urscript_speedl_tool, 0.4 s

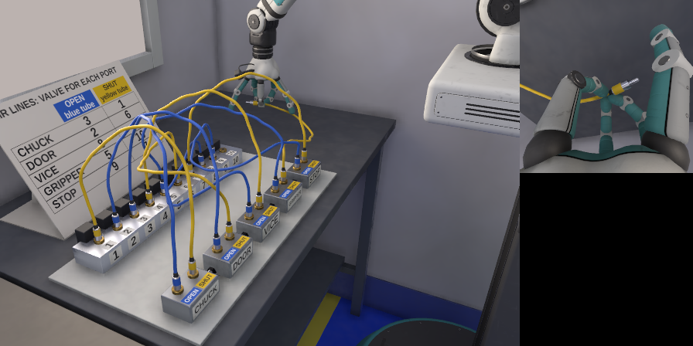R 5 487 1332, -1 100 0, 12 0 99, 3, tips 0 -8 133, 90 -29 144, 5 8 133, -7 8 134, -90 -29 145. Base. Camera 1442, 0 47 88, 100 1 0

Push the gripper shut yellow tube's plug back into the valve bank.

speedl(in_tool([0.029, -0.165, -0.036, -0.02, -0.06, -1.70]), a=5)
rq_move(255)
set_thumb([0.000, 0.003, -0.003])
set_index([-0.003, 0.000, 0.001])
set_middle([-0.003, -0.003, -0.003])
set_ring([0.004, -0.004, -0.004])
set_little([0.000, 0.000, 0.000])
set_base([0.000, 0.000, 0.000])
